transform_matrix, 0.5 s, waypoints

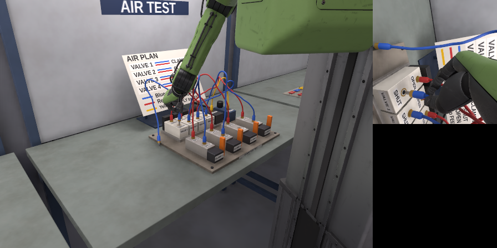R 123 -620 996, -47 -46 -75, 74 -67 -5, 0, tips 20 38 124, 22 56 125, 6 34 92, -11 40 109. Base. Camera 300 370 1361, -19 -90 -39, -98 20 0
matrix: 0.481 0.738 -0.474 0.123 0.579 -0.673 -0.459 -0.620 -0.658 -0.054 -0.751 0.996; gripper: 0.000; thumb: 0.020 0.038 0.124; index: 0.022 0.056 0.125; middle: 0.006 0.034 0.092; ring: -0.011 0.040 0.109
base: 0.000 0.000 0.000

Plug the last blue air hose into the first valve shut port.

matrix: 0.489 0.727 -0.482 0.123 0.572 -0.685 -0.451 -0.620 -0.658 -0.055 -0.751 0.992; thumb: 0.021 0.045 0.123; index: 0.021 0.049 0.123; middle: 0.006 0.033 0.091
